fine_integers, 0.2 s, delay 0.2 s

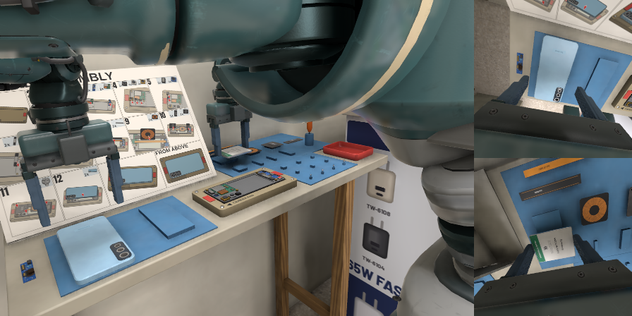R 520 -49 45, 0 0 -100, -2 -100 0, 77. L 362 341 74, 0 0 -100, 1 -100 0, 92. Base. Camera -116 395 271, 77 -56 -31, -60 -80 -6
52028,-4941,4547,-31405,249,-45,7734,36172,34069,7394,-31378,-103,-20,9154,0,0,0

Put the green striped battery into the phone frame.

47621,-4046,4799,-31409,233,31,7152,36172,34074,7394,-31376,-103,-22,9154,-1,-1,0
